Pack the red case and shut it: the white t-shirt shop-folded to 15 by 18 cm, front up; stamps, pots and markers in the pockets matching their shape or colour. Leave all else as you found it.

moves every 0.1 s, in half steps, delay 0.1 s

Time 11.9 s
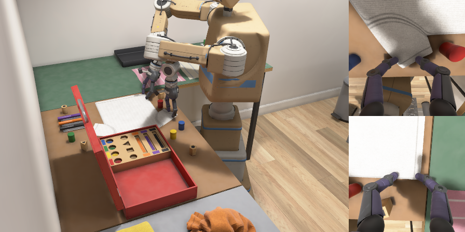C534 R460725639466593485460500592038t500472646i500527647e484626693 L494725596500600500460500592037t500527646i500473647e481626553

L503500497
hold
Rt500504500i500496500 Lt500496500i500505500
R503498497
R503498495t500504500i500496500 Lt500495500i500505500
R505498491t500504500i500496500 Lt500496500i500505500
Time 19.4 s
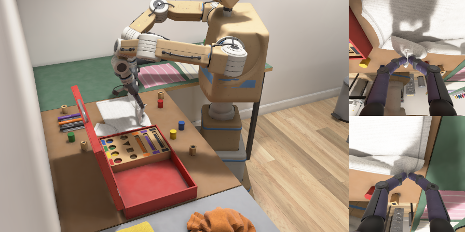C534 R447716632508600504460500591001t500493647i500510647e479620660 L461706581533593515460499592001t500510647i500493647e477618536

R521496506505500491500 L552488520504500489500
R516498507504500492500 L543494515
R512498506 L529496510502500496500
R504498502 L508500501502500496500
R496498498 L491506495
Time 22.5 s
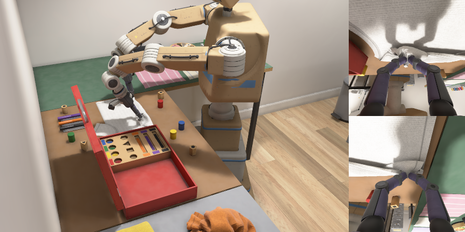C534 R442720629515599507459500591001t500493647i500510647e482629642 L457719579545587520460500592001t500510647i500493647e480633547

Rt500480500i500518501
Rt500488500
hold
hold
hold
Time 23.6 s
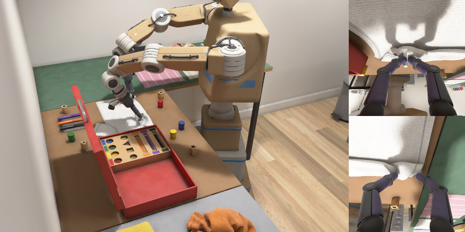C534 R442719629512599506459500591040t500471646i500528647e481628645 L457719579545587520460500592001t500510647i500493647e480633547

R485472491491500520500
R481472489491500520500
R480474491491500518500
R480474491493500516500
R485478491494500512500
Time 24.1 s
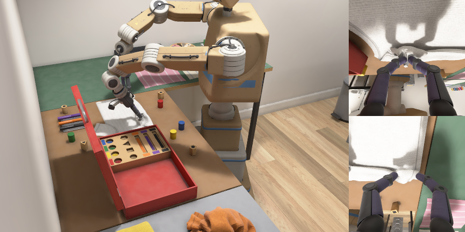C534 R436712627496600499459500591040t500471646i500528647e479620657 L457719580545587520460500592001t500510647i500493647e480633547

R491484495496500508500
R495492497497502505500
hold
hold
hold
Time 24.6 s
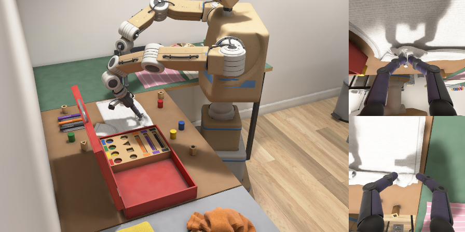C534 R433710625490599496460500592040t500471646i500528647e479618660 L457719580545587520460500592001t500510647i500493647e480633547

hold
hold
R503498500
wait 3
Lt500484492i500524487
Lt500496496i500508494
Lt500512499i500488499
Lt500518500i500480500
Lt500519501i500477501
Lt500509500i500487500
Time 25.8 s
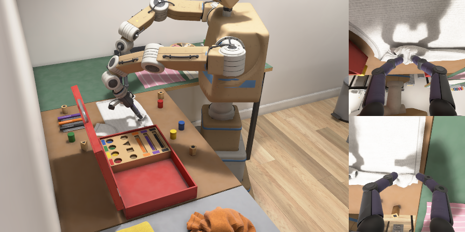C534 R433710625490599496460500592040t500471646i500528647e479618660 L457719580545587520460500592027t500524646i500480647e480633547

Lt500502500i500495500
hold
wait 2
L503494497500500503500
L502490496498500507500
L497482493494500512500
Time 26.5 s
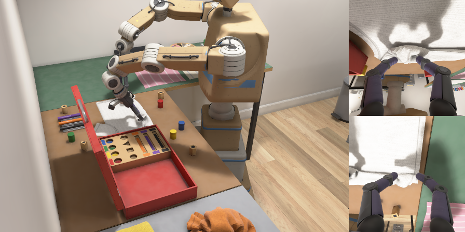C534 R433710625490599496460500592040t500471646i500528647e479618660 L457719580545587520460499592041t500529646i500471647e480633547

L491474492491500518500
L488470492490500523500
L487470490489500524500
L487470490489500524500
L487472490489500524500
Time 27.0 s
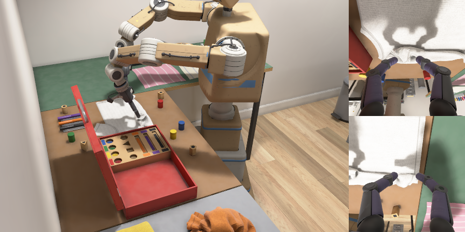C534 R433710625490599496460500592040t500471646i500528647e479618660 L453714578530594514460499592041t500529646i500471647e478624541

L487474490490500523500
L488478492491500520500
L489482493491500518500
L493486495493500513500
L497490497496500508500
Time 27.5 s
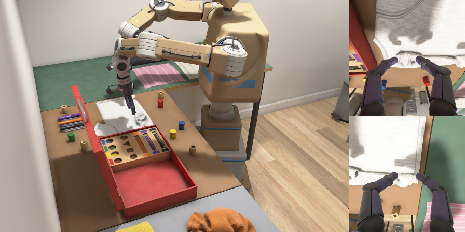C534 R433710625490599496460500592040t500471646i500528647e479618660 L448708575511599505460500592041t500529646i500471647e477616536

hold
hold
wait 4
L503498500
hold
hold
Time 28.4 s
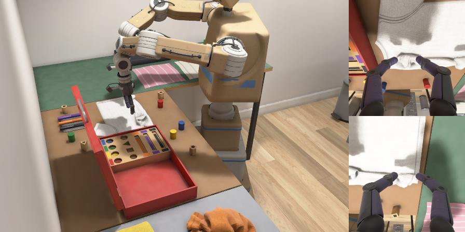C534 R433710625490599496460500592040t500471646i500528647e479618660 L447708575508600504460500592041t500529646i500471647e477615536

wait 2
Le497516503
Re499510493 Le497524500
R510498502500500503500t500505500i500495500 L508498501498500501500t500488500i500512500
R521500506496500508500 L519498508497500505500
R533498512493500516500i500495500 L529494517494500512500t500494500i500506500
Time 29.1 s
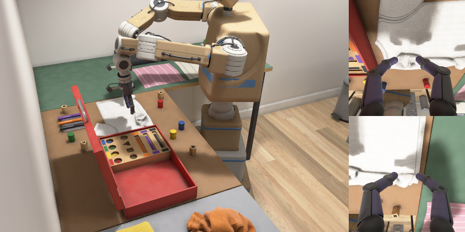C534 R433710625490599496460500592038t500472646i500527647e479619661 L447708575508600504460500592036t500526646i500474647e477618535

R545498515490500523500t500504500i500495500 L540496521491500518500t500492497i500512496
R553498514489498527500t500504500i500495500 L547500524491500520500t500497500i500504500
R553500514487498528500t500504500i500495500 L549502525491500520500t500492497i500512496
R550504511487500528500t500504500i500495500 L546504522492500519500t500486494i500520491
R546508512486500527500t500504500i500495500 L543506519492500519500t500502501i500497501
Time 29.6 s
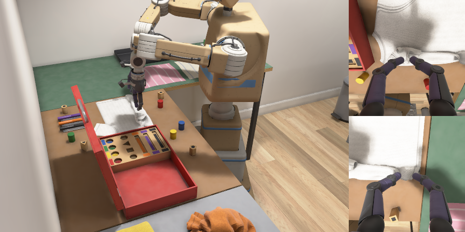C534 R443711629469594488460499591023t500480646i500519647e481618681 L456708581493600497460500592009t500513645i500488645e477617537

R543514509486500527500t500504500i500495500 L542512517491500520500
R539520510487500528500t500504500i500495500 L541520516491500520500
R533528506489500527500t500504500i500495500 L537528514491500518500
R528538503489498524500t500504500i500495500 L530534509493500516500
R521538504491500520500t500504500i500495500 L522530508494500512500
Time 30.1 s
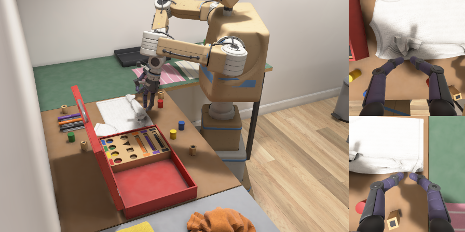C534 R453715631448582477460500592010t500486646i500512647e485627694 L466712585476596489460500592013t500515646i500486646e479620547

R514528504493500516500t500504500i500495500 L515522503496500508500
R506518501496500511500t500504500i500495500 L507516499498500507500
R495508494t500504500i500496500 L496510495
R483502488t500504500 L484506490
R473498483t500506497i500489495 L475506484
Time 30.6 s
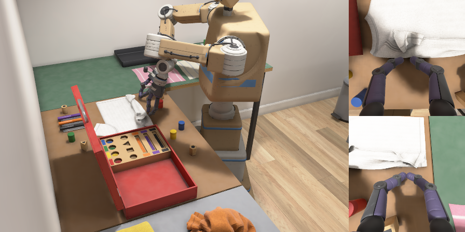C534 R455722632439574474460500592000t500492646i500506647e490639700 L468718586468594486460500592014t500515646i500485646e482624553

R469498484t500515492i500476486 L472506484
R466496486t500523486i500465476 L470504485
R466494489t500525485i500463474 L469500484
R465492492502500496500 L466498484500500497500
R468488495504500492500i500464474 L466496484503500495500
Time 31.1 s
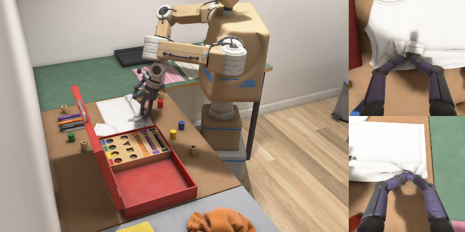C534 R446723628439574473460500592000t500494645i500504646e487638697 L461720583469594486460500592014t500515646i500485646e480625550

R469486497506500488500 L468492482505502491500
R473486496507500487500 L471492483507502489500
R479488496507500487500 L468494482506500488500
R483490498507500487500 L468498482506500488500
R483492498507500487500 L469502481505500491500
